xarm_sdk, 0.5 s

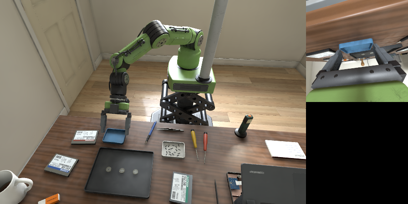R 345 521 26, 1 70 -71, -100 2 0, 94. Camera 133 971 623, 8 -73 -68, -99 -10 -1
arm.set_servo_cartesian([345.4, 520.5, 26.0, 179.7, 44.8, -91.5])
arm.set_gripper_position(850)

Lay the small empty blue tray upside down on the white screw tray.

arm.set_servo_cartesian([344.6, 520.3, 20.0, 180.0, 45.2, -91.7])
arm.set_gripper_position(732)
